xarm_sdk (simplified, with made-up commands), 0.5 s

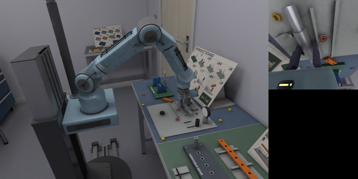R 567 -79 23, 1 0 -100, -100 1 -1, 33. Base. Camera 165 -891 611, 13 88 -46, 98 -19 -8
arm.set_servo_cartesian([566.9, -78.7, 23.4, -179.7, 0.2, -90.7])
arm.set_gripper_position(384)
base.move(0.0, 0.0, 0.0)

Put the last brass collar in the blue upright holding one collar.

arm.set_servo_cartesian([577.6, -92.8, 59.7, -181.5, -8.3, -94.0])
